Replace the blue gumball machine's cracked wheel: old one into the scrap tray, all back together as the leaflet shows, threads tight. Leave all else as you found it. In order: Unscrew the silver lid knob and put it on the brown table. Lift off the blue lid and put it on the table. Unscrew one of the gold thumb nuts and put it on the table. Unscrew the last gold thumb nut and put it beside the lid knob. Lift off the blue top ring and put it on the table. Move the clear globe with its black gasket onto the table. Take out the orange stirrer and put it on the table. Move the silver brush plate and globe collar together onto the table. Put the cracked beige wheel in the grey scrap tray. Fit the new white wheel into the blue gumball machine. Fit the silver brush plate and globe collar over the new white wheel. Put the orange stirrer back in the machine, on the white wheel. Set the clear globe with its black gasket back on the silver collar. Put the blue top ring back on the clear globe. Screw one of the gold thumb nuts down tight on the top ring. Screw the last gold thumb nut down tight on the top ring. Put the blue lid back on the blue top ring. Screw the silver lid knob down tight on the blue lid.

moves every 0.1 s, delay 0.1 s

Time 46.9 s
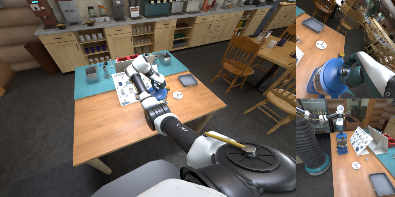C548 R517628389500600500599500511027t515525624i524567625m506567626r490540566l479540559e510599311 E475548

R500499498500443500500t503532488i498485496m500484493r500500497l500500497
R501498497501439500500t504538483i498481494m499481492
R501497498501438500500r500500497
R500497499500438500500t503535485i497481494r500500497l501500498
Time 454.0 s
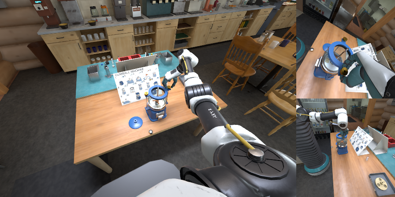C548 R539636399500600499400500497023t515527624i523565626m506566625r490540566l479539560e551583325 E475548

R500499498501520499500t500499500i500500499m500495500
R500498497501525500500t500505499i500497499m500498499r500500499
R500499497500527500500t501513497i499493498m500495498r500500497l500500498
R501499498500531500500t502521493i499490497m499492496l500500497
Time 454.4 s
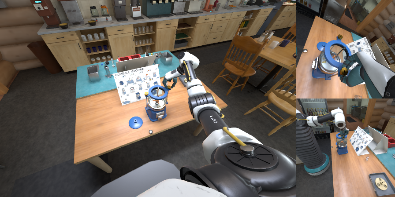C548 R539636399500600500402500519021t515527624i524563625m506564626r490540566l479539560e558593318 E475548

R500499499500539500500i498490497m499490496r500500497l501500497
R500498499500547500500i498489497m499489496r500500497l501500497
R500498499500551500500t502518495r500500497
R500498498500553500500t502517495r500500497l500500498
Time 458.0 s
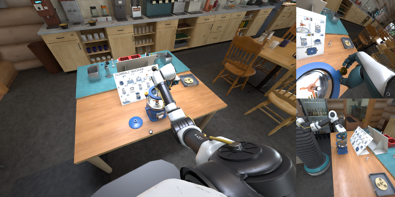C547 R539636399500600500546500589035t515522624i524572625m506572625r490540565l478540558e539614303 E475548

R499498499500438501500
R500498499500440501500l501499501
R500498499500442502500
R500498499500445502500
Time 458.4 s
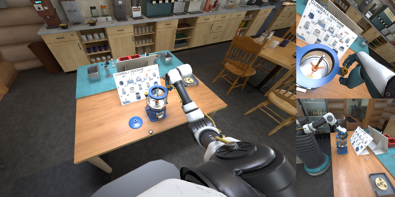C547 R539636398501600499466501594035t515522624i524572625m506572625r490540566l479539559e559613301 E475548

R499497499500447502500
R499497499500449501500
R499497500500455501500
R500497500500459501500
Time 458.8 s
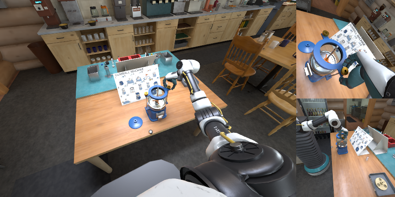C548 R539636399501600500414501550035t515522624i524572625m506572625r490540566l479539560e564603309 E475548

R499498499500462501500
R499497498500467500500
R498497497500474500500
R499497497500484500500
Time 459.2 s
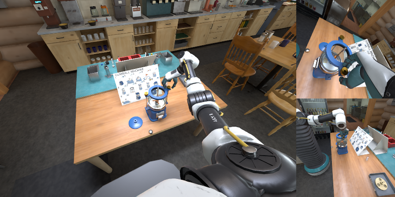C548 R539636399500600500400500505035t515522624i524572625m506572625r490540566l479539560e554589321 E475548

hold
hold
hold
hold
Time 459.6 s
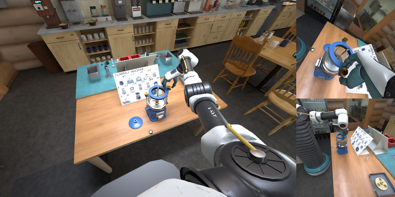C548 R539636399499600499400499495035t515522624i524572625m506572625r490540566l479539560e550581326 E475548

Rt500510500i500490500m500491500
R499497497501501500500t500503500i500498500m500499500
R499497497501502500500t501510498i499495499m500496499r500500498l500501498
R500498497500502500500t500500499i500494500m500495500r500500501l500501500
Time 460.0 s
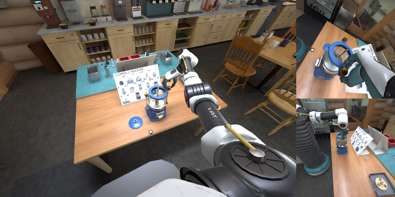C548 R539636399500600500400500496025t515527625i524567626m506567625r490540566l479539560e550582326 E475548

R500498497500502500500t500499500i500495500m500496500r500500501l500500501
R499498498500503500500i500496500m500496500r500500501l500500501
R500498498500511499500t500505499i499499499m500500499
R501498498500520499500t501513497i499495498m500496498r500500497l500500497
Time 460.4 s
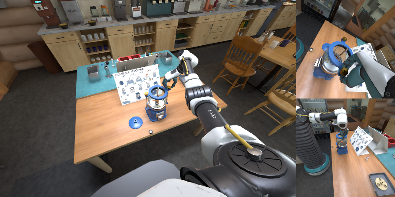C548 R539636399500600500400500499023t515526624i524563626m506564625r490540566l479539560e552584324 E475548

R501498497500526500500t502520495i499492497m499493497
R500498498500528501500t502517495i499491497m499491496r500500497l501500497
R500498498500532500500t502516495i498489497m499489496r500500497l501501497
R499498498500540500500r500500497
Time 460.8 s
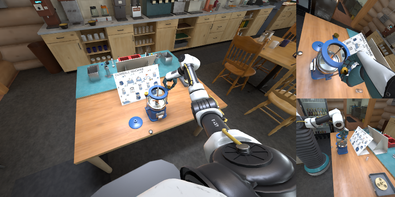C548 R539636399500600499406500533018t515531624i524563625m506565625r490540563l479539557e559596316 E475548

R499498498500548500500r500500497l500500498
R499498498500552500500r500500497l500500498
R500498499500553500500
R500498499500555499500r500501497l500501498
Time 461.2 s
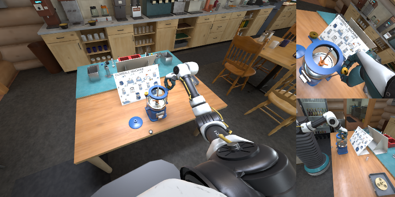C548 R538636398499600499443500582018t515531624i523563625m506564625r490540560l479540554e565607305 E475548

R500498498500558499500
R500498498500561499500
R501498498500562499500r499501499l500501499
R501498498499561499500
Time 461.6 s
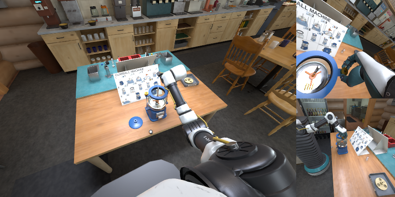C548 R539636399498600500518501598018t516530624i524563625m506564625r490541557l479541552e552615300 E475548

R501498498499561499500
R501498498499561499500t500516495r500501499l500500499
R500498498499561499500
R500498498499555499500
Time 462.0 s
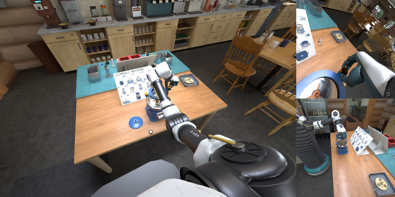C548 R539636399498600500584501555018t517530624i523562625m506563625r490542557l478542551e533611306 E475548

R500498497499546499500
R500498497499540499500t499517495m500492497r500501499
R500498497500534500500
R500498496500528500500
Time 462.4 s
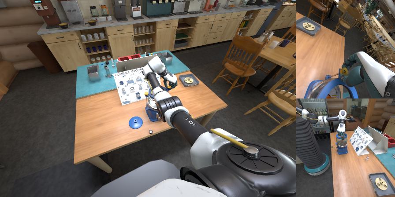C548 R539636399499600500600501496018t516529624i523562625m506563625r490543556l478542551e523595318 E475548

R500498496500518500500
R500498496499509500500
hold
hold
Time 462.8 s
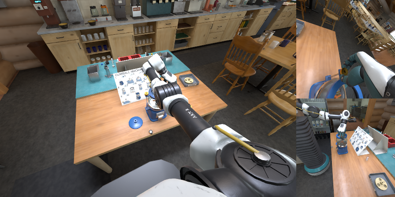C548 R539636399500600500597500474018t515529624i523561625m506563625r490543556l478542551e520581324 E475548

hold
R500498496500499501500t500513497i499494498m500494498
R500499496500497501500t500504499i500498499m500498499
R500499497500489501500t500499500i500501500m500501500
R500499497500481500500t500497500i500504500m500504500
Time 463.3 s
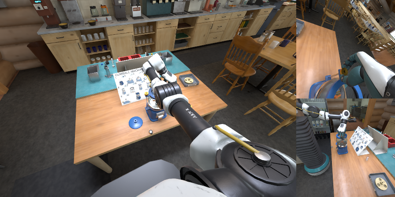C548 R539636399499600500597501475019t515528624i524562625m506563625r490543556l478542551e520582324 E475548

R500499497500475500500t499495500i500507500m500506500r500500501
R499499497500474500500t498493500i500510500m500507500r500499502l500499501
R500498498501472500500i500507500r500498506l501498505
R499499499500463500500t500498500i500503500r500499504l500499504
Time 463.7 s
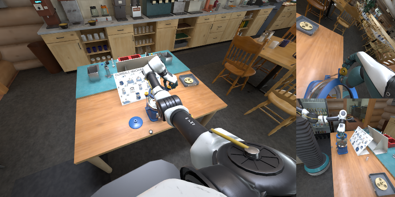C548 R539636399500600500600500503030t515523624i524568625m506569625r490543556l478541551e523596318 E475548

R500499499500453500500t500501500r500497504l501499506
R500499499500445501500r500498504
R500498498501442501500l501499504
R500497499501439500500l500500502
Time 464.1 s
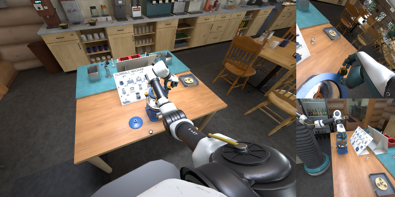C548 R539636399499600499582501558035t515522624i524572625m506571625r490540562l479540557e532610308 E475548

R500498499501438500500r500500502
R499498499501438500500l500500501
R499498498500439501500r500501501
R499497498500440501500r500501501
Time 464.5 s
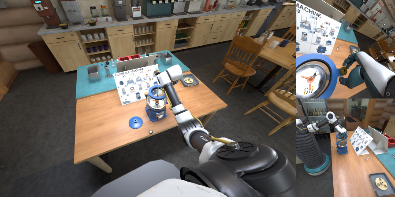C547 R539636399500600499514501599034t515522624i524572625m506571625r490539565l478539559e550615301 E475548

R499497499500442502500
R499497499500445502500
R499497499500448502500
R499497499500450501500
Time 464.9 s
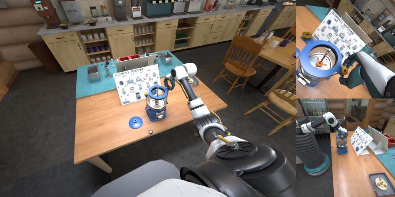C547 R539636399501600499440501580034t515522624i524572625m506571625r490540566l479539560e564608304 E475548

R499498500500455501500
R499498500500460501500
R499498499500464500500
R499497498500469500500
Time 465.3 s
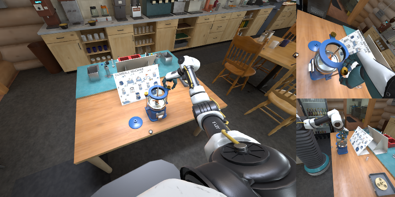C548 R539637399500600500405500531034t515522624i524572625m506571625r490540566l479539560e560597315 E475548

R499497498500475500500
R500497497500483500500
R499497497
hold
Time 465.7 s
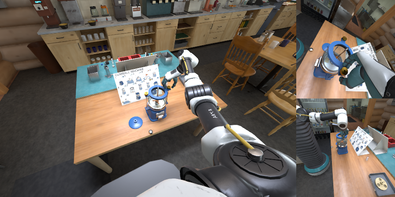C548 R539636399500600500400499496034t515522624i524572625m506571625r490540566l479539560e550582325 E475548

hold
Rt500501500i500499500
Rt500511500i500489500m500489500
R499497497500501500500t500505499i500498500m500498500l500500499
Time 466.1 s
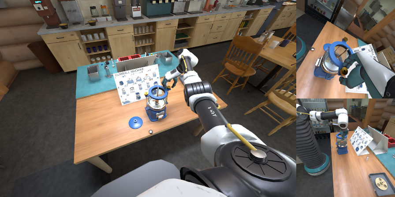C548 R539636399500600500400500495034t515522624i524571625m506571625r490540566l479539560e550581326 E475548

R499497497500502500500t500504500i500497500m500497500l501500500
R499498496i500497500m500498500
R499498496500502500500t501508498i499494499m500495499r500500499l500500499
R500498497500504500500t501516496i499491498m500492498r500500497l500500497
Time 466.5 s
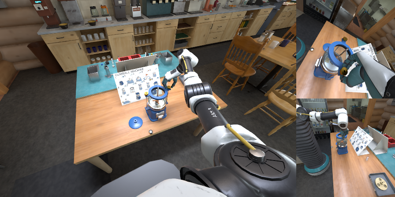C548 R539636399500600499400500496024t515527624i524566625m506566625r490540566l479539560e550582325 E475548

R500498498500512500500t502518495i499492497m500493497
R500498497501520500500m500493497r500500497
R500497497501525500500t502517495i499491497m499492497r500500497l501501498
R499497497500526500500t503518494i498490497m499491496l501501498
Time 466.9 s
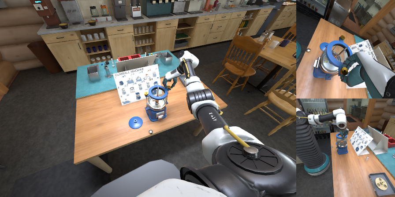C548 R539636399500600499401500511019t514530624i524564625m506564625r490540563l479539557e555590321 E475548

R499498498500530500500r500500497l501501498
R499498498500539500500m500490496r500500497l500500498
R499497497500547500500m500491497l500500498
R499498498500552500500r500501497l500500498
